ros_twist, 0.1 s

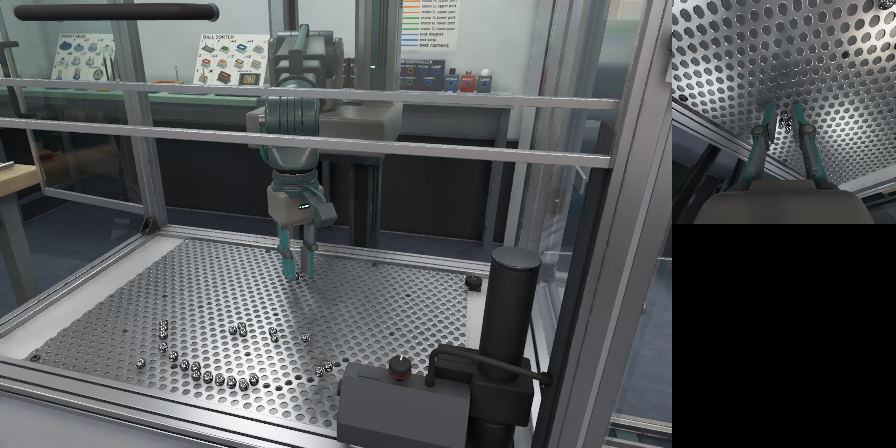R 606 171 29, 0 0 -100, 74 -67 0, 19. Camera 1221 408 382, -88 -25 -39, -27 96 0

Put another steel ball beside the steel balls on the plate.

twist: {linear: {x: 0.131, y: 0.065, z: 0.049}, angular: {x: 0.00, y: 0.00, z: -0.55}}
gripper: {position: 0.019}
